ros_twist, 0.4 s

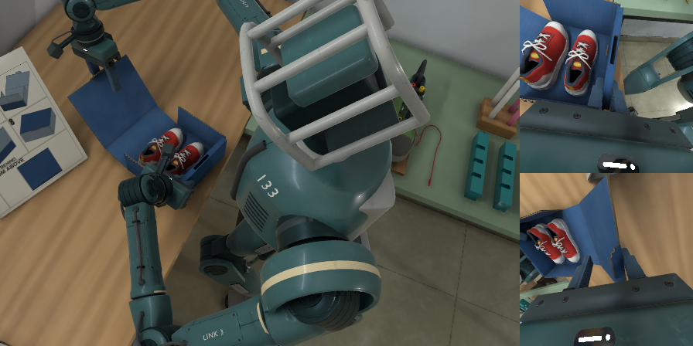R 428 -393 940, -17 14 -97, 73 -64 -22, 52. L 245 -157 855, -45 -54 -71, -75 66 -2, 13. Base. Camera 263 450 1838, -17 -53 -83, -99 10 13

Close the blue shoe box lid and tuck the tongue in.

right_twist: {linear: {x: -0.053, y: 0.047, z: 0.060}, angular: {x: -0.08, y: -0.10, z: 0.00}}
right_gripper: {position: 0.059}
left_twist: {linear: {x: 0.003, y: -0.006, z: -0.001}, angular: {x: 0.04, y: 0.04, z: 0.00}}
left_gripper: {position: 0.000}
cmd_vel: {linear: {x: 0.000, y: 0.000}, angular: {z: 0.000}}
